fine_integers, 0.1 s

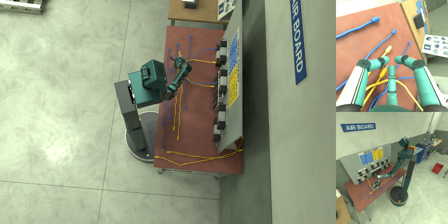R 414 450 63, 34 77 -54, 90 -11 42, 16, tips 0 -16 152, 14 8 153, -14 8 153. Base. Camera -69 -609 2122, 11 28 -95, 96 -28 3
41441,44988,6264,-16947,-18719,-13073,1614,0,-1631,15248,1422,821,15272,-1419,819,15270,0,0,0

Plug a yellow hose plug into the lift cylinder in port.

41138,45894,5252,-16545,-18929,-12938,1645,0,-1704,15291,1451,834,15285,-1418,803,15273,-2,0,0
